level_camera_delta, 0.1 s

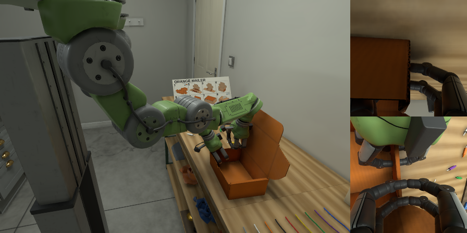R 272 513 788, -5 94 34, -15 -34 93, 0, tips 18 -7 129, 18 3 129, -18 5 130, -18 -5 130. L 218 580 770, 48 87 9, -19 0 98, 6, tips 19 7 127, 18 -16 127, -18 -16 129, -18 5 129. Base. Camera 1464, -1 42 91, 100 2 0

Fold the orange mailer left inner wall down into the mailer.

R500511499t500520485i500473475m500470473r500530473 L499502500500500501497t500499499i500503499m500510495r500490494 B500500500
